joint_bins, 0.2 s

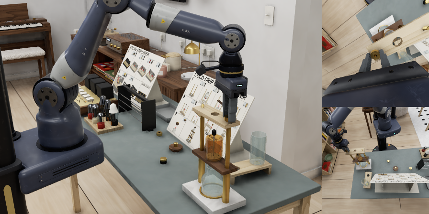R joints 55 41 63 -1 75 153, 366 -441 321, -1 -1 -100, 46 89 -2, 27. Torso joints 573. Base. Camera -497 -1098 762, 63 69 -36, 73 -68 -2

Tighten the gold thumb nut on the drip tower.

128 128 128 128 128 129 53 128 128 128 128
